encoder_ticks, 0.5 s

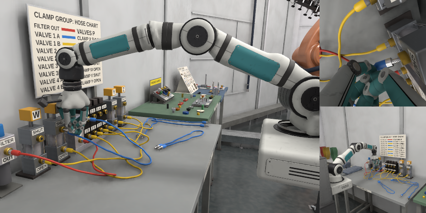R joints -16 57 48 -2 74 94, 757 197 123, 3 -3 -100, 23 -97 4, 9, tips 0 -2 140, -20 6 93, 16 22 146, -4 7 148, 12 4 125. Torso joints 670. Base. Camera 159 806 393, 40 -89 -22, -91 -41 1
1861,2691,2594,2023,2892,3113,9,0,-2,140,-20,6,93,16,22,146,-4,7,148,12,4,125,670,0,0,2048

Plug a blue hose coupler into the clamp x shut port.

1861,2693,2589,2023,2891,3113,12,0,-16,144,-20,6,93,15,21,146,-2,0,144,12,4,124,670,0,0,2048
